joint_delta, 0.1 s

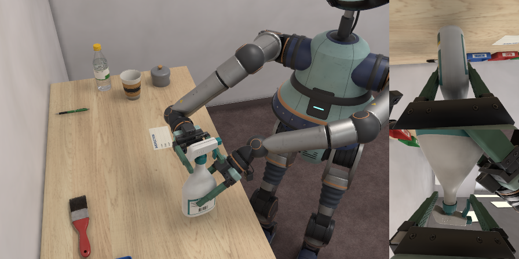R joints 111 -9 141 85 135 103 48, 609 -182 240, 58 81 0, -81 58 0, 80. L joints 88 -12 -111 55 -136 31 -110, 618 -205 107, 69 -50 -53, 59 81 0, 56. Torso joints 379. Camera 1237 154 969, -66 -39 -65, -51 86 0

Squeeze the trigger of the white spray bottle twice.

R501499500502501499500500 L502503502506496503504490
